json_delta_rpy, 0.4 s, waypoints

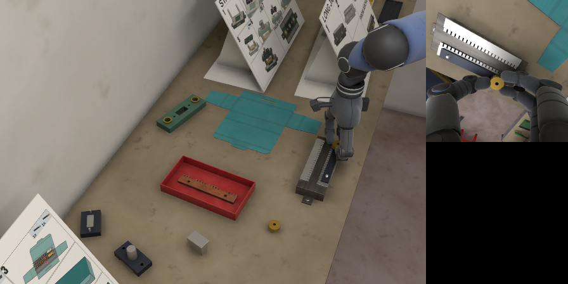R 527 -231 46, 0 0 -100, 69 -72 0, 16, tips 0 -23 159, 15 16 160, -15 15 160. Base. Camera 86 670 987, 50 -52 -69, -73 -69 -1

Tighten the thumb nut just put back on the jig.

{"arm": {"position": {"x": -0.2, "y": 0.5, "z": -0.7}, "rotation": {"roll": 0.1, "pitch": 0.1, "yaw": -14.0}, "grip": 0.01, "thumb": {"thumb_x": 0.0, "thumb_y": 7.7, "thumb_z": -3.4}, "index": {"index_x": 0.0, "index_y": -6.7, "index_z": -3.2}, "middle": {"middle_x": 0.0, "middle_y": -6.5, "middle_z": -3.0}}, "base": {"forward": -0.4, "left": 0.3, "turn_left": 0.0}}
